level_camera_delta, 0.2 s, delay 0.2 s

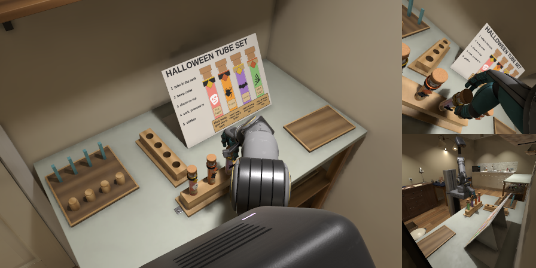R 91 792 655, 0 100 0, -34 0 94, 44, tips 13 11 105, 21 67 105, 6 68 106. Base. Camera 960, 0 74 67, 100 0 0

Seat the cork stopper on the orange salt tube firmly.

R467476480499483500501t500500500i500500500m500500500 B500500500
